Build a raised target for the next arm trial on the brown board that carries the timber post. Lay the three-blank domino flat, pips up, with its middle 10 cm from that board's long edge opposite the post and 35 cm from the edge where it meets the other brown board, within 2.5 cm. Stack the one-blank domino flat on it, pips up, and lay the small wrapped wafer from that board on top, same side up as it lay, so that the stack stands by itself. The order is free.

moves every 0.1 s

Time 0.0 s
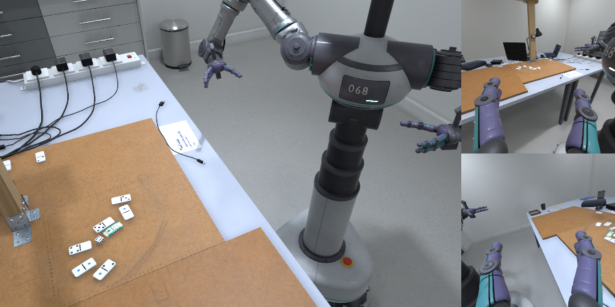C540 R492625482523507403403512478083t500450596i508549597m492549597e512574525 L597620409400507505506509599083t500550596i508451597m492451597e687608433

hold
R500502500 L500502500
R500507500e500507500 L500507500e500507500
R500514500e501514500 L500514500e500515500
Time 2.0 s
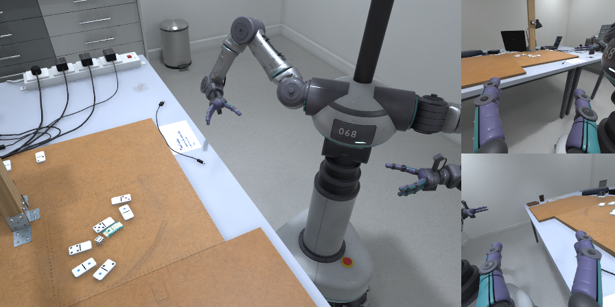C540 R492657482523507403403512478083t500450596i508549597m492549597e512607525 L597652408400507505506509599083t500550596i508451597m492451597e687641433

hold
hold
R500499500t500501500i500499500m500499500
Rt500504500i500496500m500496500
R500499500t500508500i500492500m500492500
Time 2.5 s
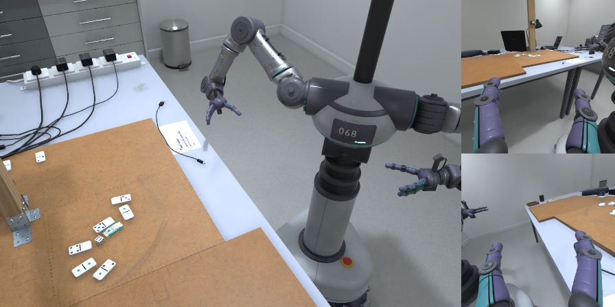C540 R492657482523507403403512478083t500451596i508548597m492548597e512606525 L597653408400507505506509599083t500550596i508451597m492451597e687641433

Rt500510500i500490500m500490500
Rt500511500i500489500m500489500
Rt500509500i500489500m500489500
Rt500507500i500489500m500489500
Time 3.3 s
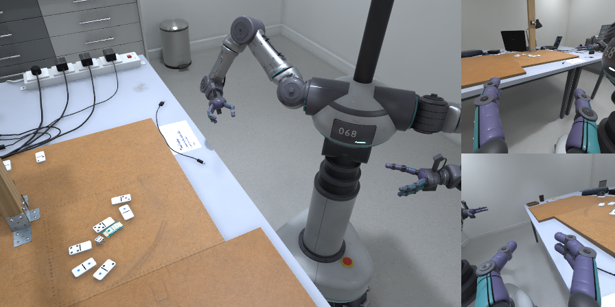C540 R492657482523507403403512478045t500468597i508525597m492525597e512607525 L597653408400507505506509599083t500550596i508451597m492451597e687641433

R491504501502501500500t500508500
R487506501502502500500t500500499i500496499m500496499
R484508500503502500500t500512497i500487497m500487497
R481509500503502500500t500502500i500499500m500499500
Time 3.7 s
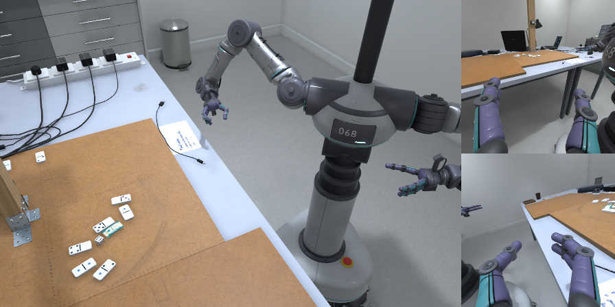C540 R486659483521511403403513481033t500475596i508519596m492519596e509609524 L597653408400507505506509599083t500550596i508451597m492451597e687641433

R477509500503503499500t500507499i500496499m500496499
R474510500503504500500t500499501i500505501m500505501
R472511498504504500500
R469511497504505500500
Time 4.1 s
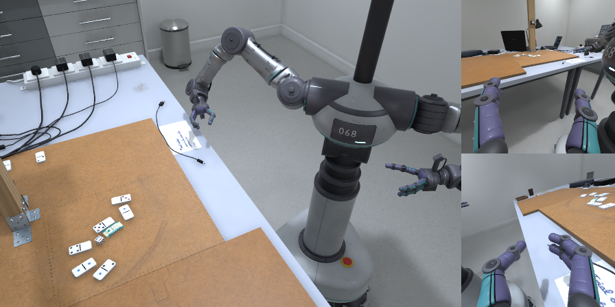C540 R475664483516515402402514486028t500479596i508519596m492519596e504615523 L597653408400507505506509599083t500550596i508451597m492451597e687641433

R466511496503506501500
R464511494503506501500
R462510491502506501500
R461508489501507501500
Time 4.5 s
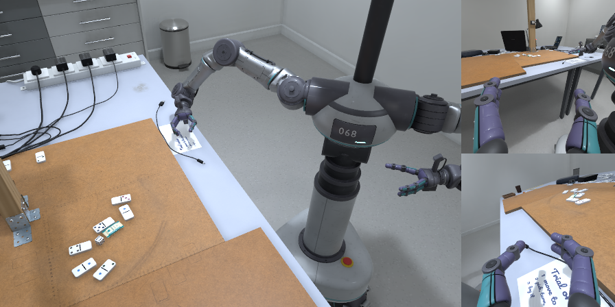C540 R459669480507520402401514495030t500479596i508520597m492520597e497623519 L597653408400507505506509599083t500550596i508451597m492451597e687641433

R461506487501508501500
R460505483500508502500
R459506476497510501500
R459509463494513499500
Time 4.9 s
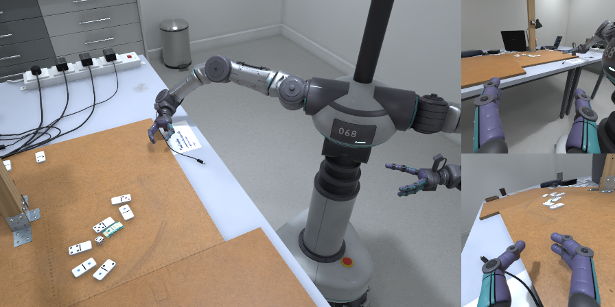C540 R441671473495518402401512508030t500479596i508520597m492520597e490634511 L597653408400507505506509599083t500550596i508451597m492451597e687641433

R463514444491515494500
R474517428490516489500
R488517420491514486500
R500512416494510484500e495510462
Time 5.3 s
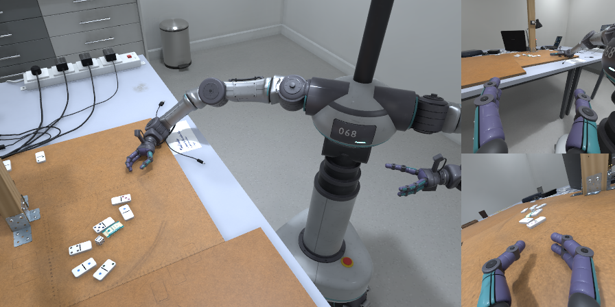C540 R429677447476507403407525525030t500479596i508520597m492520597e485645497 L597653408400507505506509599083t500550596i508451597m492451597e687641433

R498500501500501500500
hold
R499500500500500500500
hold
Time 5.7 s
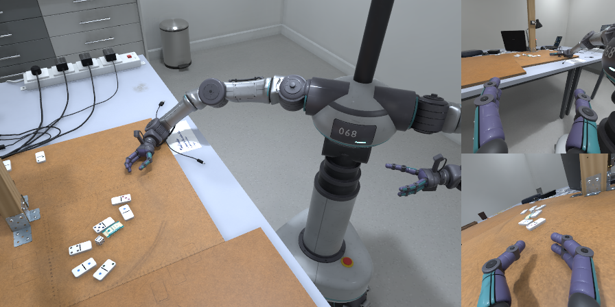C540 R428677447476507403407525526030t500479596i508520597m492520597e485645497 L597653408400507505506509599083t500550596i508451597m492451597e687641433

hold
hold
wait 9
Re499499499
Re499499498
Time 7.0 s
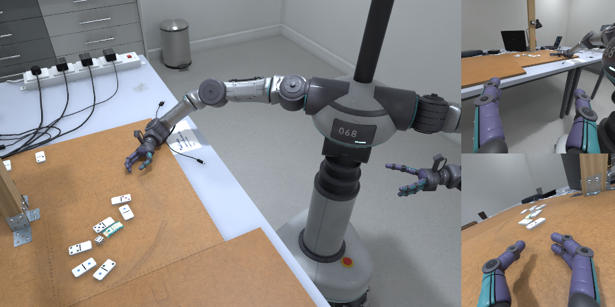C540 R428677447476508403407525525030t500479596i508520597m492520597e485645497 L597653408400507505506509599083t500550596i508451597m492451597e687641433

Re499499499
Re499499499
Re499499499
Re499498498
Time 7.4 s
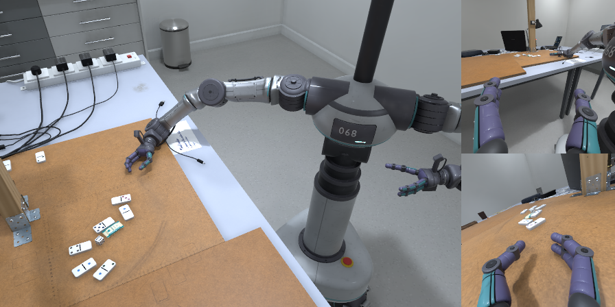C540 R428677447476508403407525526030t500479596i508520597m492520597e485644497 L597653408400507505506509599083t500550596i508451597m492451597e687640433

Re499497497
Re498496496
Re497495491
Re497493484
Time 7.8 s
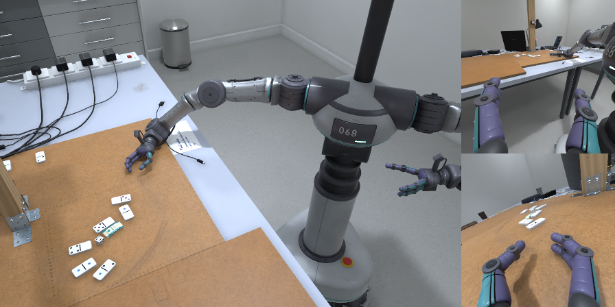C540 R428677447476507403407525525030t500479596i508520597m492520597e485643494 L597653409400507505506509599083t500550596i508451597m492451597e687640433

Re497493476
R500500499501500500500e498495481
R500495497503503499500e499484491 Le500501500
R501491497505505498500
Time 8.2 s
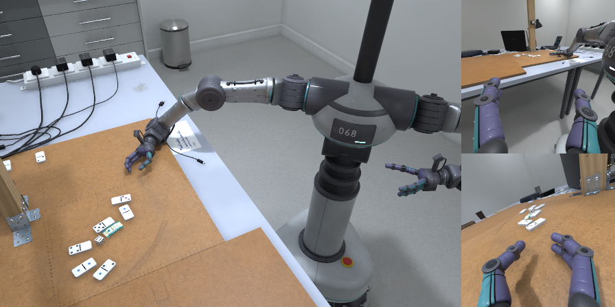C540 R428675446473511404408526529030t500479596i508520597m492520597e484638487 L597653408400507505506509599083t500550596i508451597m492451597e687641433

R501489498506506498500
R499488495509508497500
R499486492511511496500
R499487490512513496500
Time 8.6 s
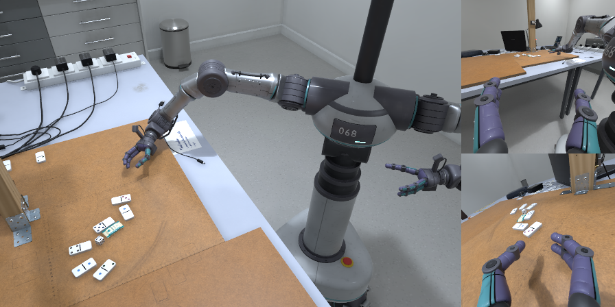C540 R428671444463523410413526542030t500479596i508520597m492520597e485624482 L597653408400507505506509599083t500550596i508451597m492451597e687641433

R498490488513513496500
R498492487513512496500e512475483
R499494487513512496500e512479484
R499495486512513496500
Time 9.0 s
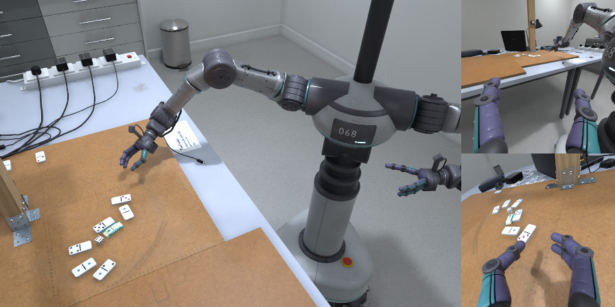C540 R427667439448544427426520565030t500479596i508520597m492520597e490613475 L597653408400507505506509599083t500550596i508451597m492451597e687641433

R499496485512513496500
R498498486513512496500
R498499486513512495500
R498499485513512495500
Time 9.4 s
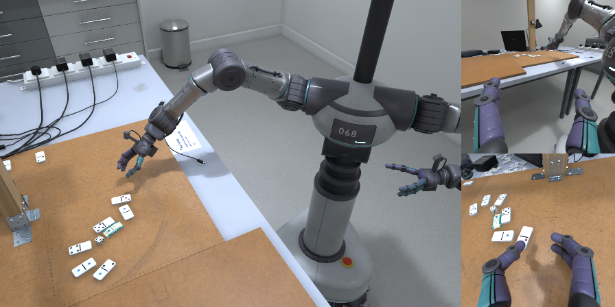C540 R426667433440560448441511580030t500479596i508520597m492520597e495608465 L597653408400507505506509599083t500550596i508451597m492451597e687641433

R498499485513512496500
R497499486512513497500
R497500485511513496500
R497502483512513495500
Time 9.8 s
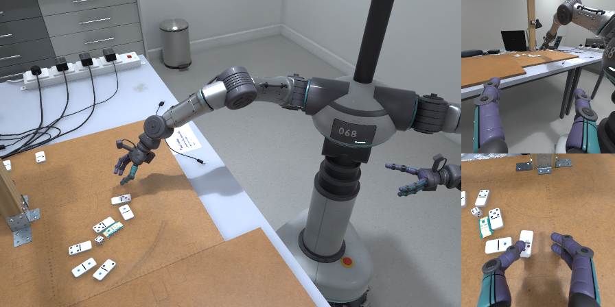C540 R424667427436571471457498590030t500479596i508520597m492520597e501613449 L597653408400507505506509599083t500550596i508451597m492451597e687641433

R498503481512513495500
R498505480510511496500
R498506481507509498500
R499505488504506499500
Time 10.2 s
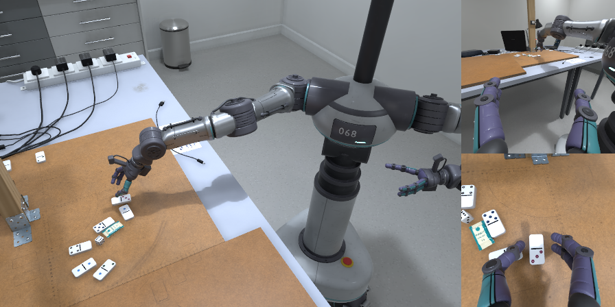C540 R423669419437577492470486594030t500479596i508520597m492520597e503630441 L597653408400507505506509599083t500550596i508451597m492451597e687641433

hold
hold
hold
hold
R499505501500500499500
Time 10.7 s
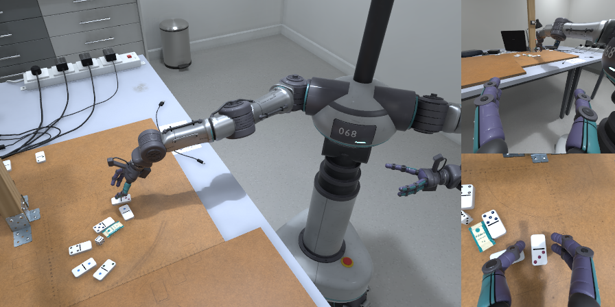C540 R423669418437577492471486595030t500479596i508520597m492520597e502632442 L597653408400507505506509599083t500550596i508451597m492451597e687641433

R499510502500500498500
R499513503500500498500
R499514502500500498500
R499513501500500498500
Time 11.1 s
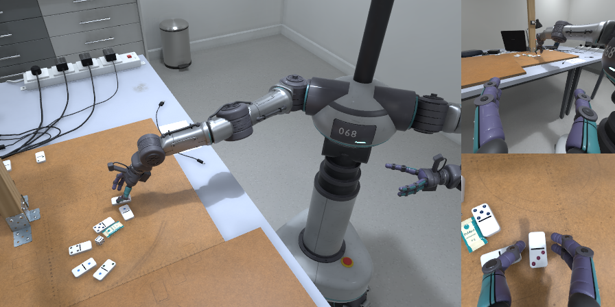C540 R423675419439579493471486595030t500479596i508520597m492520597e500635444 L597653408400507505506509599083t500550596i508451597m492451597e687641433

R500512501
R500508500
R500506500
hold
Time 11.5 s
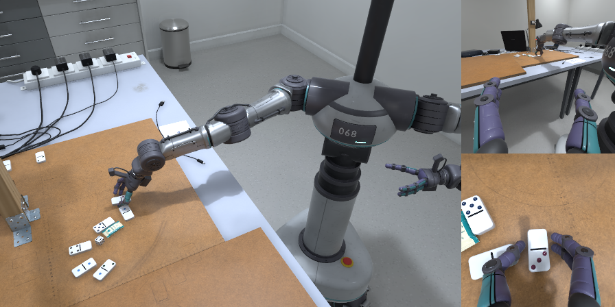C540 R423679419440580492471487595030t500479596i508520597m492520597e499637445 L597653408400507505506509599083t500550596i508451597m492451597e687641433

hold
Rt500499500
hold
Rt500501500i500498500m500498500
Rt500504500i500495500m500495500
hold
Rt500504500i500496500m500496500
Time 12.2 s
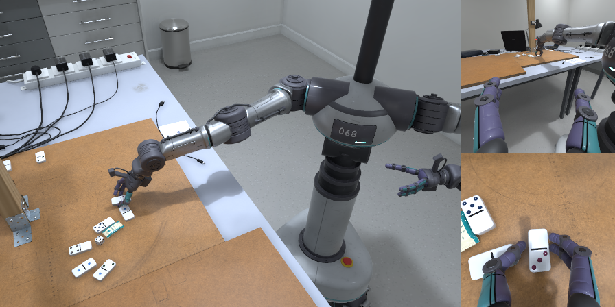C540 R423679419440580492471487595025t500481596i508517597m492517597e499638445 L597653408400507505506509599083t500550596i508451597m492451597e687641433

Rt500501500i500499500m500499500
Rt500506499i500496499m500495499
Rt500510497i500493498m500492498
Rt500512496i500492497m500491497
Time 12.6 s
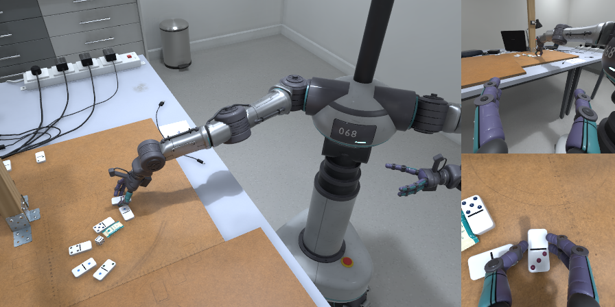C540 R423679419440580492471487595020t500484596i508513596m492516597e499638445 L597653408400507505506509599083t500550596i508451597m492451597e687641433

Ri500493498m500490497
Rt500509497m500489497
Rm500490498
hold
hold
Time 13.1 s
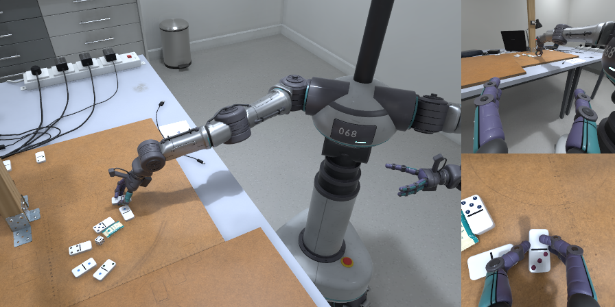C540 R423679419440580493471487595015t500485595i508506594m492516597e499638445 L597653408400507505506509599083t500550596i508451597m492451597e687641433

hold
R500494501t500507499i500501501m500491498
R501488503500501500500t500506499i500502501
R503484510500504500500t500502500i500504502m500493498
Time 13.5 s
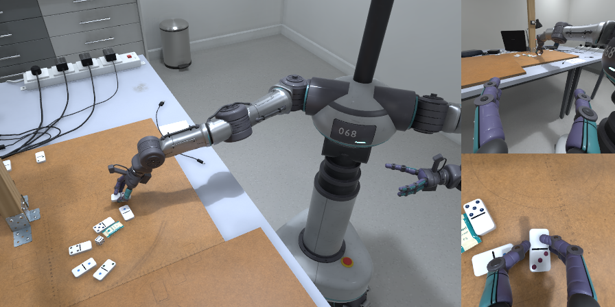C540 R423676420440580493472487595015t500485596i508507595m492517597e500636444 L597653408400507505506509599083t500550596i508451597m492451597e687641433

R505483519500508500500t500501499i500504501m500494498
R508487528500512500500
R510492534501515500500t500501500i500503501m500495499
R511497536501516500500t500503499i500501500m500494498
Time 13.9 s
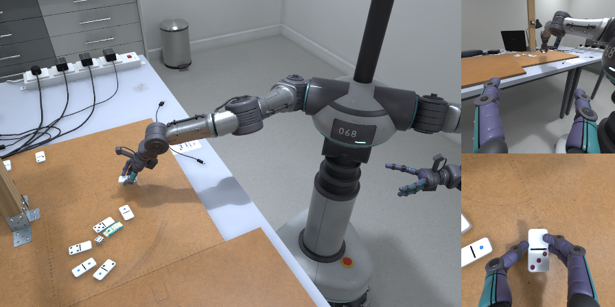C540 R427671433440580505490486599019t500483596i508511596m492516597e506627439 L597653408400507505506509599083t500550596i508451597m492451597e687641433

R511501537500516500500m500494499e512495492
R510505536500516500500t500505499
R509508533500514500500
R507511527500510500500
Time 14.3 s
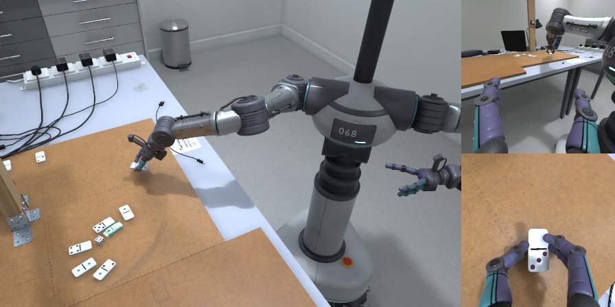C540 R431673448442580518512487598018t500484596i508511596m492516597e510625436 L597653408400507505506509599083t500550596i508451597m492451597e687641433

R506513520500507500500t500504499
R504512511t500503499
R501509505
R500506502501501499500
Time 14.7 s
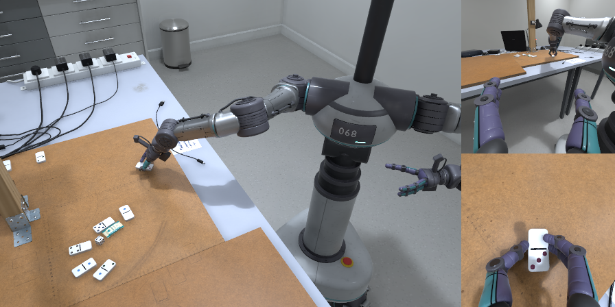C540 R433678453443580521517486598019t500484596i508511596m492516597e509626436 L597653408400507505506509599083t500550596i508451597m492451597e687641433

hold
R500500500500500500500
hold
R500499500
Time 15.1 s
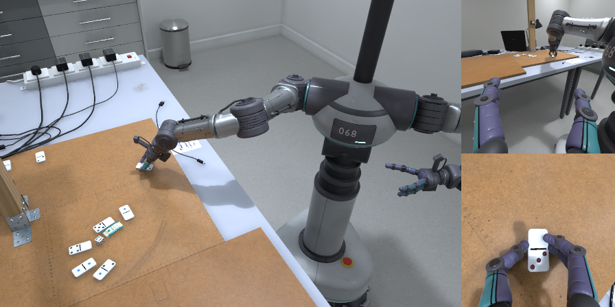C540 R433679453444580521517486598019t500483596i508511596m492516597e509627436 L597653408400507505506509599083t500550596i508451597m492451597e687641433

hold
hold
Rt500502499m500497499
Rt500501500m500499500
Rt500499500i500501500m500501500
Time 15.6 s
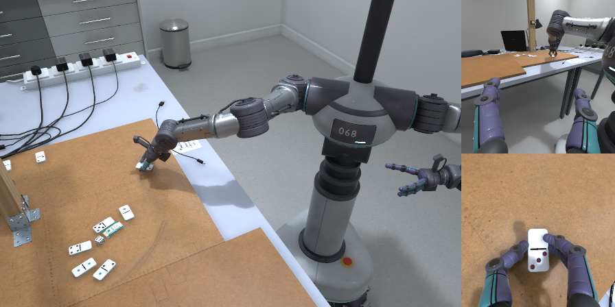C540 R433678453444580521517486598019t500483596i508511596m492516597e509627436 L597653408400507505506509599083t500550596i508451597m492451597e687641433

Rm500501500
Rt500499500i500502500m500501500
Rt500498500i500502500m500501500
Rt500495500i500506500m500505500
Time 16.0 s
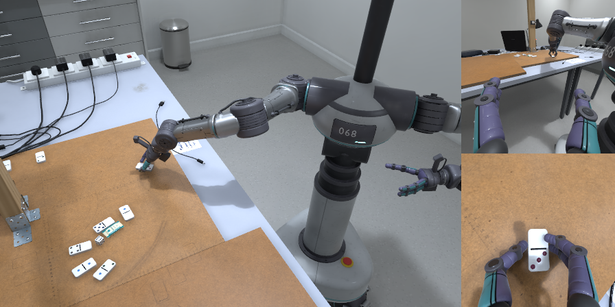C540 R433678453444580521517486598022t500482596i508513596m492518597e509627436 L597653408400507505506509599083t500550596i508451597m492451597e687641433

Ri500508501
Rt500497500
Ri500505501
hold
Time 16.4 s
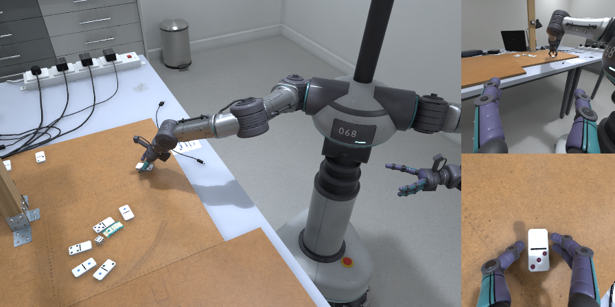C540 R433678453444580521517486598032t500478596i508521597m492522597e509627436 L597653408400507505506509599083t500550596i508451597m492451597e687641433

Ri500502500
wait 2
R500491496500498500500t500497500i500503500m500503499
R500482491500496500500t500493500i500507500m500506499
R500481480499491499500t500490500i500510500m500509500
